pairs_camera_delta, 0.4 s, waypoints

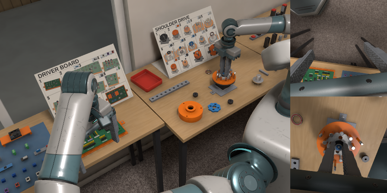R 412 -124 1513, 8 74 66, 58 50 -64, 19. L -137 168 865, 8 75 66, -63 55 -54, 128. Base. Camera 1046, -8 -74 -66

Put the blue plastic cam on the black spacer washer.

R: position x=+0 y=+0 z=+1 rotation rx=-0.1 ry=-0.4 rz=-0.3 grip=+15 | L: position x=+0 y=+0 z=+0
